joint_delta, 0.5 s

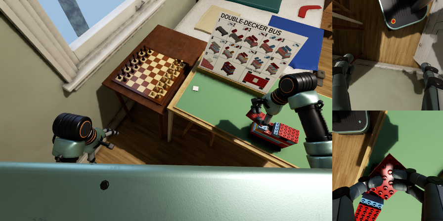R joints 1 40 107 42 -104 11, 416 -401 155, 0 1 -100, 100 0 0, 15, tips 0 -17 129, 12 15 131, -12 15 130. L joints -26 12 141 12 -115 -11, 258 257 152, 0 0 -100, -93 36 0, 126, tips 0 75 145, 12 -74 147, -12 -74 147. Torso joints 790. Base. Camera 115 1 772, 46 1 -89, 2 -100 0

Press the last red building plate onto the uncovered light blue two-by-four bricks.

R397691501667640374485t500504498i500496498m500497498 L501500499500500500500 B500500500
